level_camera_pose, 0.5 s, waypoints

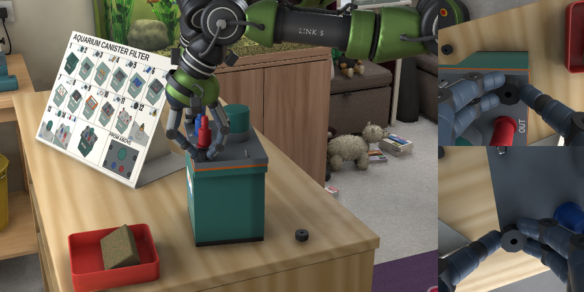R -58 467 1217, -4 99 -13, 13 -12 -98, 14, tips 0 -16 143, 12 14 145, -12 17 146. L -37 463 1039, 12 99 5, -99 12 -2, 15, tips 0 16 144, 12 -14 145, -12 -18 146. Base. Camera 672, -1 40 92, 100 2 0
R485617554496599487513488402014t500500500i500500500m500500500 L491616510512599505401512498015t500500500i500500500m500500500 B500500500

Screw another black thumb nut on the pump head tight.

R485616554500599486544487411025t500495501i500505500m500505500 L491616510508599511413512452031t500509501i500491500m500492500
